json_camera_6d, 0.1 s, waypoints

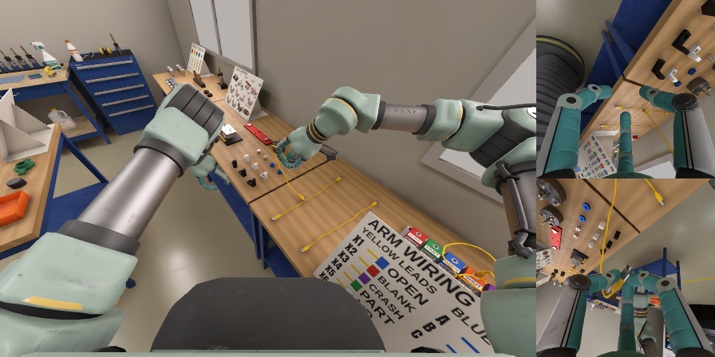R 54 -63 574, -43 32 84, -67 51 -53, 6, tips 0 -16 146, 6 7 143, -5 7 142. L -192 12 723, 39 54 74, -12 -77 62, 45, tips 0 31 146, 26 -15 147, -26 -15 147. Base. Head 0 46. Camera 684, 0 -69 -72
{"right": {"position": [0.054, -0.063, 0.574], "rotation": [0.605, 0.796, 0.002, -0.672, 0.512, -0.535], "gripper": 0.006, "thumb": [0.000, -0.016, 0.146], "index": [0.006, 0.007, 0.143], "middle": [-0.005, 0.007, 0.142]}, "left": {"position": [-0.192, 0.012, 0.723], "rotation": [-0.911, 0.339, 0.237, -0.125, -0.772, 0.624], "gripper": 0.045, "thumb": [0.000, 0.031, 0.146], "index": [0.026, -0.015, 0.147], "middle": [-0.026, -0.015, 0.147]}, "base": [0.000, 0.000, 0.000], "head": [0.001, 0.800]}

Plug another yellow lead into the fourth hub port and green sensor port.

{"right": {"position": [-0.023, -0.111, 0.541], "rotation": [0.596, 0.798, 0.091, -0.645, 0.543, -0.537], "gripper": 0.006, "thumb": [0.000, 0.006, 0.134], "index": [-0.012, -0.007, 0.128], "middle": [0.013, -0.007, 0.127]}, "left": {"position": [-0.192, 0.011, 0.722], "rotation": [-0.912, 0.339, 0.230, -0.130, -0.773, 0.621], "gripper": 0.045, "thumb": [0.000, 0.031, 0.146], "index": [0.027, -0.015, 0.147], "middle": [-0.026, -0.015, 0.147]}, "base": [0.000, 0.000, 0.000], "head": [0.007, 0.802]}
